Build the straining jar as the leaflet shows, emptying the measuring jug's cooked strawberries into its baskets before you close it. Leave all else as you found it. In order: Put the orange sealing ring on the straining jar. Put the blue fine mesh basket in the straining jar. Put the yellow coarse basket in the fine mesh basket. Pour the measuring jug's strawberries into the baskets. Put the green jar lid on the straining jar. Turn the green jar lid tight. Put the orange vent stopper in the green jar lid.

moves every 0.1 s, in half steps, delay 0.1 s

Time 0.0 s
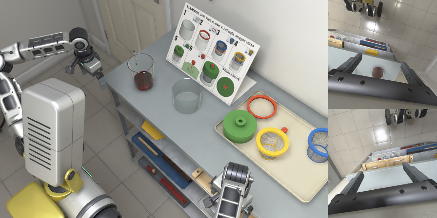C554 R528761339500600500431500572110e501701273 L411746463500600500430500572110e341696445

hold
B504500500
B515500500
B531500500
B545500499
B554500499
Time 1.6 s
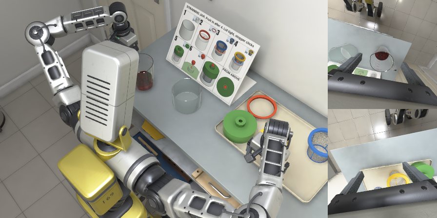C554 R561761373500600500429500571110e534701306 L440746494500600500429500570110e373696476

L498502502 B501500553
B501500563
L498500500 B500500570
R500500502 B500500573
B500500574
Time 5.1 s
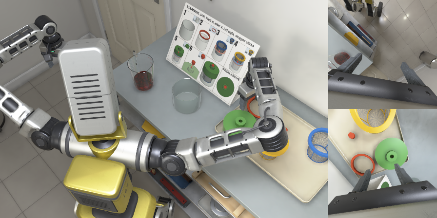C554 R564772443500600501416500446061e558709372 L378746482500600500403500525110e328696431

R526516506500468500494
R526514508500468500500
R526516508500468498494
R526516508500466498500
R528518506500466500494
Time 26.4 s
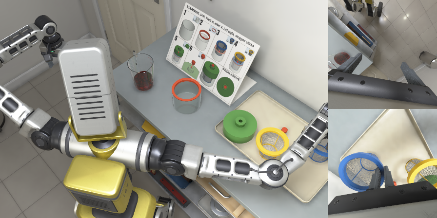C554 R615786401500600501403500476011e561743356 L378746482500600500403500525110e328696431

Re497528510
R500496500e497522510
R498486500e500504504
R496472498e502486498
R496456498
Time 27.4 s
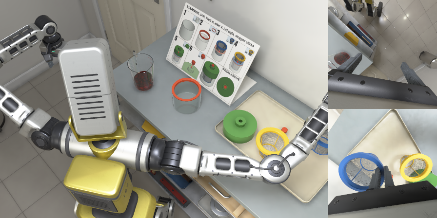C554 R614769401500600500403500476011e562736356 L378746482500600500403500525110e328696431

R478464503500498500500e502504500
R480478505500496500500
R482486507500496498500e502512498
R482488503e497480484
R482488499500500500500
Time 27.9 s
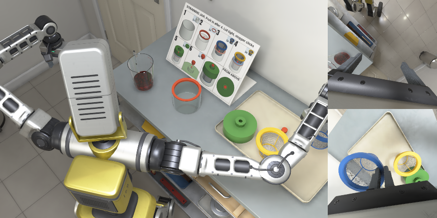C554 R608761403501600500404501474011e561734355 L378747482500600500403500525110e328697431

R480486499502498502500
R463482508500496502500e489462477
R447474513500494500500e484444469
R435470514500494500500e480440471
R433474516500492500500e479444477
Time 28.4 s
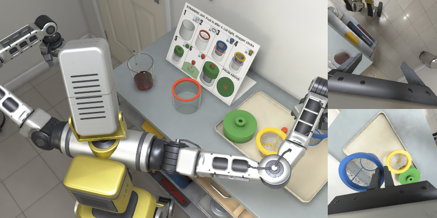C554 R599756404501600500404501470011e559724349 L378746482500600500403500525110e328696431

R434482524500492500500e481448487
R436488530500492500500e486462495
R436494530500492500500e494482502
R436496530502490500500e498494502
R436496532502490502500e501498508
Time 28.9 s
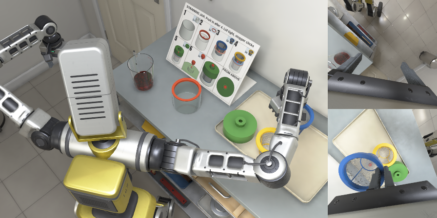C554 R581752411502600500407501464011e554713346 L378746482500600500403500525110e328696431

R436498534500492502500e505498514
R436500536500492500500e505496518
R438500536500490500500e503490520
R436500534500490500500e501484520
R436498532502490502500e497476522
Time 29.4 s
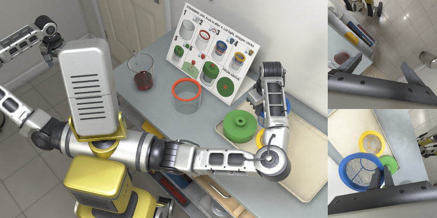C554 R564752420501600500410501456011e555711350 L378746482500600500403500525110e328697431

R434496532502492502500e494472526
R434494534500492500500e490464529
R438494536500490500500e488460533
R440496536502490500500e488464533
R438500532502492500500e490472533
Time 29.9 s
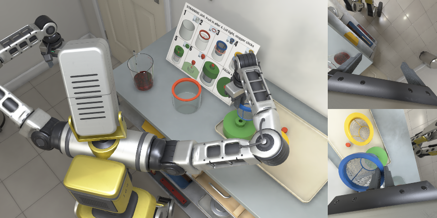C554 R546751429501600500415501448011e553702357 L378746482500600500403500525110e328696431

R436504530502492502500e488474535
R438504532500490502500e483468539
R438502532500490500500
R440502534502492500500
R441502538502494500500
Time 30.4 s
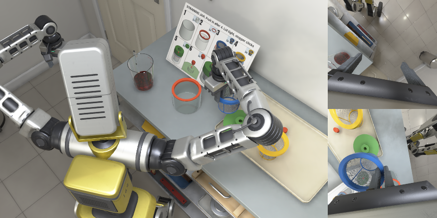C554 R529752437501600500419501441011e549693368 L378746482500600500403500525110e328696431

R441502542500494500500
R441502546500494500500e484490563
R441502548502494502500e496508566
R445504547502494502500e496514564
R447506545502494500500e492514564
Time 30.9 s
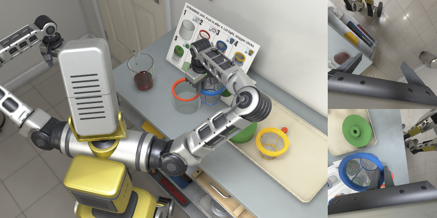C554 R513753449501600500423500436011e543688383 L378746482500600500403500525110e328696431

R447508543500494500500e490518563
R447508543500496500500e488520563
R449508543502496500500e486522563
R453506541502496500500e484520557
R457504537500496500500e479512549
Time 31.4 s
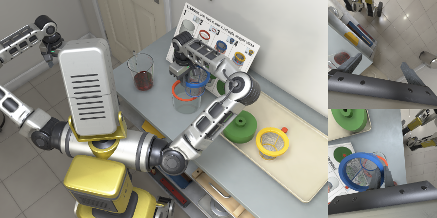C554 R499755461501600500426501433011e540693401 L378746482500600500403500525110e328696431

R466502528500496500500e483516539
R477500519e496522530
R489500509e503518516
hold
hold
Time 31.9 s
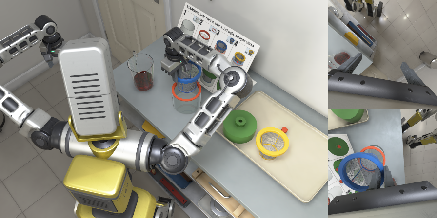C554 R492755466501600500427501431011e537698411 L378746482500600500403500525110e328696431

hold
R500506500
R498514500
R498522498
R498526498
R498532496
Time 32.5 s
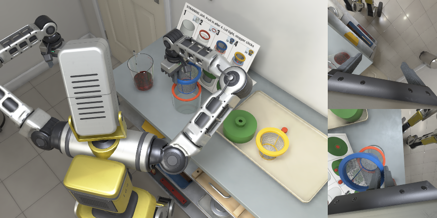C554 R492758466501600500427501431011e537698411 L378746482500600500403500525110e328696431

R498536496
R496538498
R496538500
R498538502
R498536502
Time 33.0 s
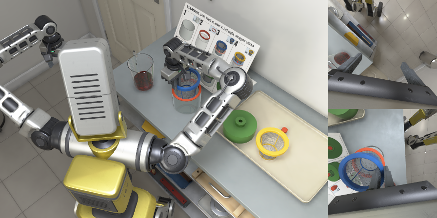C554 R491768466501600500427501431011e538701413 L378746482500600500403500525110e328696431

R498536500
R500532500
R500524500
R500516498
R500508498
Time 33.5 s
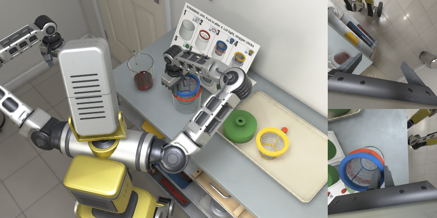C554 R491776466501600500427501431011e538704415 L378746482500600500403500525110e328696431

hold
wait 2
R500502500
R502504500
R502506500
R500506500
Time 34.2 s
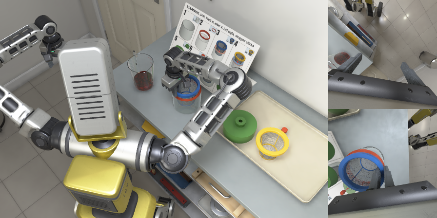C554 R491778466501600500427501431011e538705415 L378746482500600500403500525110e328696431

R500506500
R502506500
R502506500
R502506500
hold
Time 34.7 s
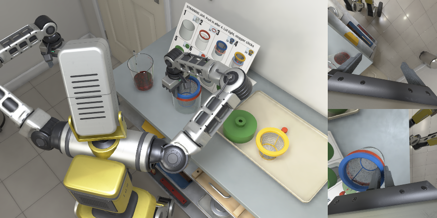C554 R492780466501600500427501431011e538705416 L378746482500600500403500525110e328696431

R500504500
R500506500
R502506500
R502504500
R500504500
